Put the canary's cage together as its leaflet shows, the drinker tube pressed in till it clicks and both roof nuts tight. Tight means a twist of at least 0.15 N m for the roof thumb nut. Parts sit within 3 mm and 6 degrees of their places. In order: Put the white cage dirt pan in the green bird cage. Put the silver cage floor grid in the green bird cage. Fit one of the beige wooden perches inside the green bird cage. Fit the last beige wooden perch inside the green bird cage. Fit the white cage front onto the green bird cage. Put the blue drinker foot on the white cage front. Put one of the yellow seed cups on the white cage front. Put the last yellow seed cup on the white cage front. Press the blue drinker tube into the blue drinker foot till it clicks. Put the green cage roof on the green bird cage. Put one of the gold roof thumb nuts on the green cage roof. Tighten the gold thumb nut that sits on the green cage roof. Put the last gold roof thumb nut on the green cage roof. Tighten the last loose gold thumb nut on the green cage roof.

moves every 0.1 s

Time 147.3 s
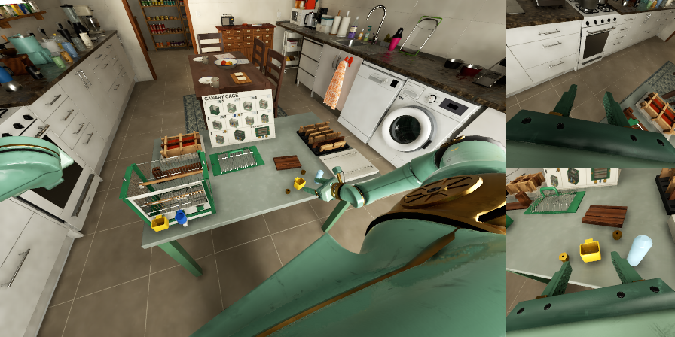C547 R563657373450557565579500561073e606559314 L361583324427557538547500588049e375548236 E467547

R495508505500501500495
R489517511500502500491e486517508
R485522515499503500500
R485521517
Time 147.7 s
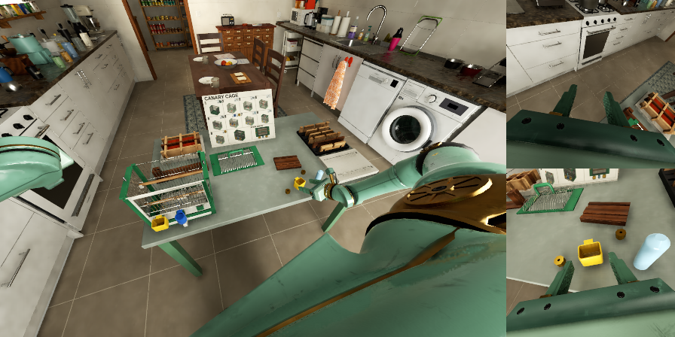C547 R559665377452558566581501559064e601565317 L361583324427557538547500588049e375548236 E467547

R487518516500502500500
R489513515
R492510512
R494508509
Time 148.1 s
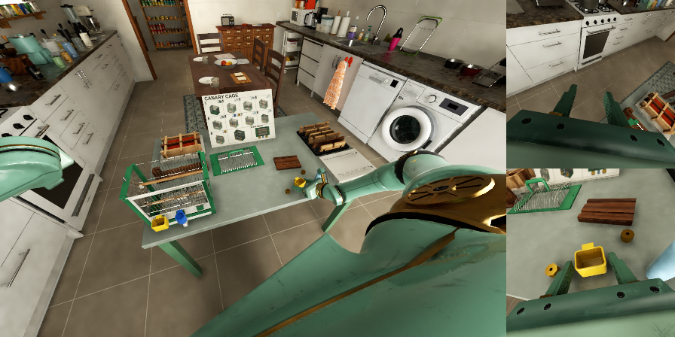C547 R554670383452557567582500558064e594573319 L361583324427557538547500588049e375548236 E467547

R497504505
R499501501
hold
hold
hold
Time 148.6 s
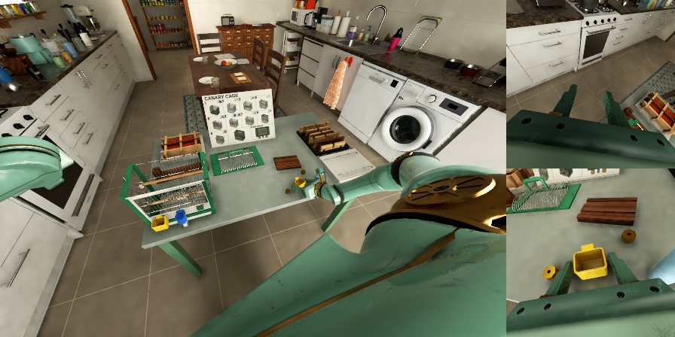C547 R554671384453557567582500558064e593574319 L361583324427557538547500588049e375548236 E467547

R500500500500500500460
R500499500500500500460
R500499500500500500460
R500499500500500500490
R500499499500500500490
